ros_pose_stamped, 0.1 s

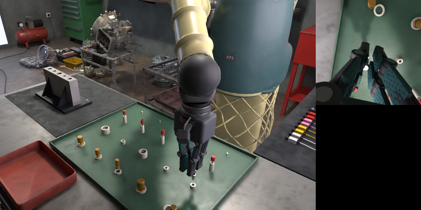R 870 146 97, 0 0 -100, -16 -99 0, 10. Camera 1323 344 522, -74 -48 -48, -55 84 0
pose: {position: {x: 0.8704, y: 0.1465, z: 0.0966}, orientation: {x: -0.997, y: 0.082, z: -0.001, w: 0.001}}
gripper: {position: 0.0099}

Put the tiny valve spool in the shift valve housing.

pose: {position: {x: 0.8702, y: 0.1462, z: 0.1151}, orientation: {x: -0.997, y: 0.082, z: 0.000, w: 0.001}}
gripper: {position: 0.0000}
